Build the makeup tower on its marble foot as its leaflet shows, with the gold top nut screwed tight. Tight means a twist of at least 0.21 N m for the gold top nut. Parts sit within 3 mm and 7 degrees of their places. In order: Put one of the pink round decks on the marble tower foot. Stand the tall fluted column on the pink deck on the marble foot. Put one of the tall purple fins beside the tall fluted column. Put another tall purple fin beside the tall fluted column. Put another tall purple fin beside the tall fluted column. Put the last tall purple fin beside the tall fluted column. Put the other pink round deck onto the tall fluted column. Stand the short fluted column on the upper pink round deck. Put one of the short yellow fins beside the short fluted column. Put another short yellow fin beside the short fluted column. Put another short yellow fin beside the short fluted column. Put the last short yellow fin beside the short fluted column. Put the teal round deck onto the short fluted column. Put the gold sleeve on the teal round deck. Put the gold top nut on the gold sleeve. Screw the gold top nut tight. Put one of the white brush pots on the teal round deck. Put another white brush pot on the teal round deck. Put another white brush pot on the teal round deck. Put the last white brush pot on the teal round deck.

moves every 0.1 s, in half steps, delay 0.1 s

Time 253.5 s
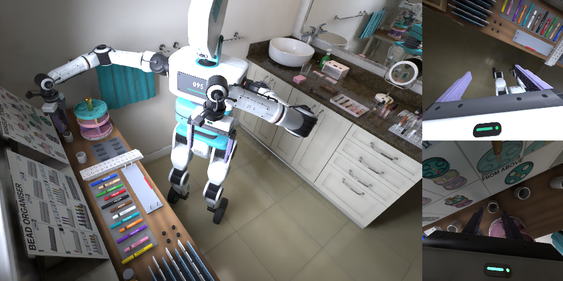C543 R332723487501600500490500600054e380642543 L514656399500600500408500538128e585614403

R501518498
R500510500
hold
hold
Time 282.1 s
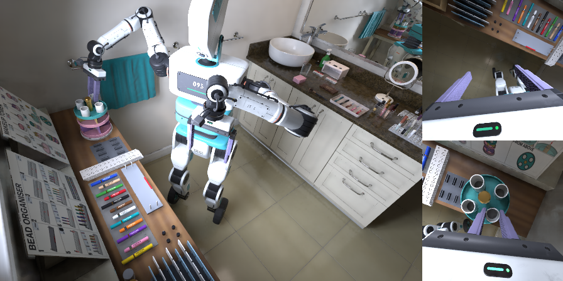C543 R361695522481595477422500563038e425605587 L514656399500600500408500538128e585614403

R502508501
R502510501
R500512500
R500510500
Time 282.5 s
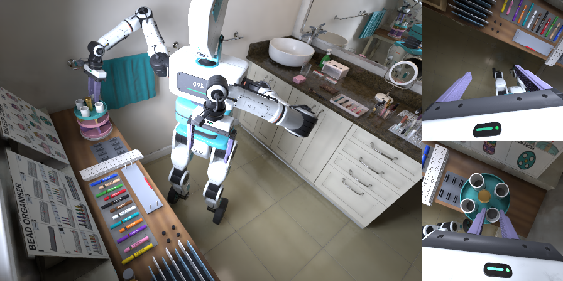C543 R362697522481595477422500563038e425605587 L514656399500600500408500538128e585614403

R500506500
hold
R500502500
hold
hold
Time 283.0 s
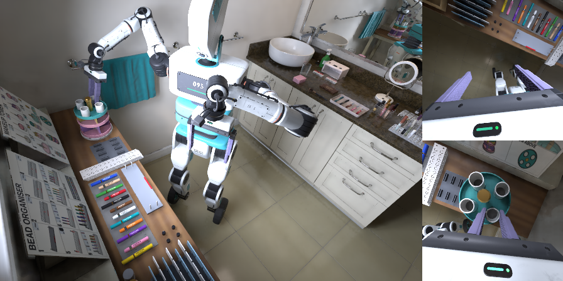C543 R362698522481595477422500563038e424606586 L514656399500600500408500538128e585614403

R500500500500500500522
hold
hold
hold
R500496500
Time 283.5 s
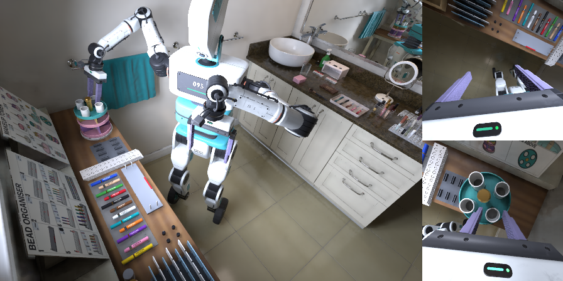C543 R362698522481595477422500563060e424606586 L514656399500600500408500538128e585614403

R500484500
R503464500
R517434504
R532412508e551510523
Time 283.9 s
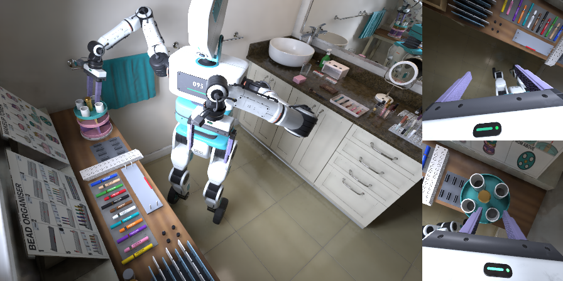C543 R362694522481595477422500563060e426605587 L514656399500600500408500538128e585614403

R544414510e543572543
R545426511e523606542
R543436514e511594527
R541452513e506570515
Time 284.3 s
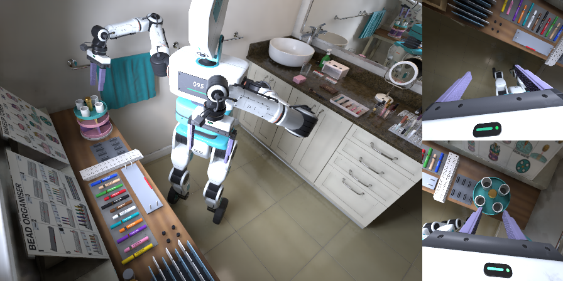C543 R370676524481595477422500563060e435616594 L515656400500600500408500538128e585614403

R536468509e498552506
R523488506e496534502
R512504502e494526501
R504508501e494522501
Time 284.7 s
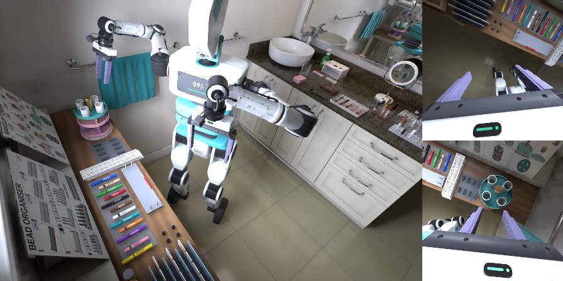C543 R378668527481595477422500563060e436629597 L515656399500600500408500538128e585614403

R502506501e490518497
Re496508499
hold
hold
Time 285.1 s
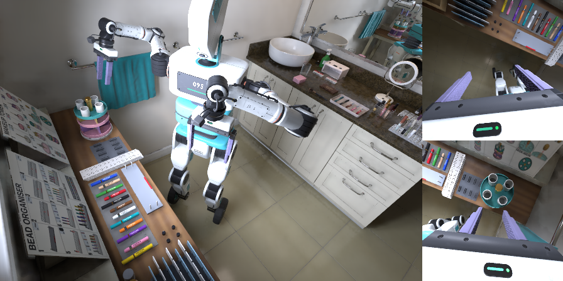C543 R379670527481595477422500563060e435633597 L514656399500600500408500538128e585614403

hold
hold
hold
hold
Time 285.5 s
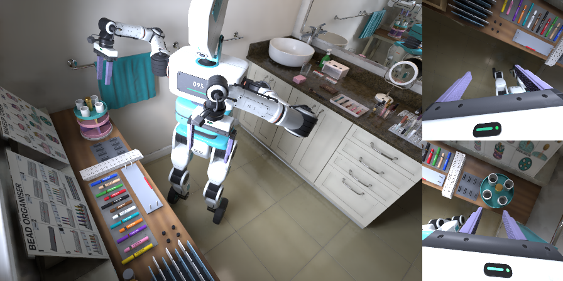C543 R379670527481595477422500563060e435632597 L514656399500600500408500538128e585614403

hold
hold
hold
hold
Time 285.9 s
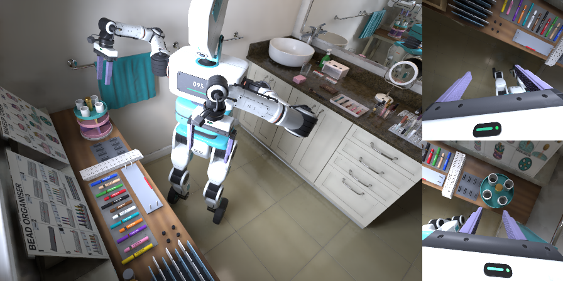C543 R379670527481595477422500563060e435632597 L514656399500600500408500538128e585614403

done
